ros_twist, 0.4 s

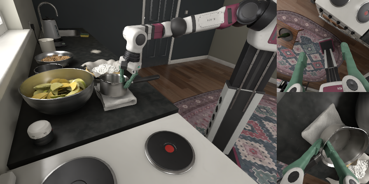R 364 -659 79, 12 -19 -97, -25 -96 16, 4. L 528 -21 381, 0 0 -100, 0 -100 0, 100. Camera 906 -442 398, -82 -23 -52, -30 95 5

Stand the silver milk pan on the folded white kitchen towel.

right_twist: {linear: {x: 0.012, y: 0.004, z: -0.027}, angular: {x: -0.04, y: 0.06, z: 0.00}}
right_gripper: {position: 0.000}
left_twist: {linear: {x: 0.000, y: 0.000, z: 0.000}, angular: {x: 0.00, y: 0.00, z: 0.00}}
left_gripper: {position: 0.100}
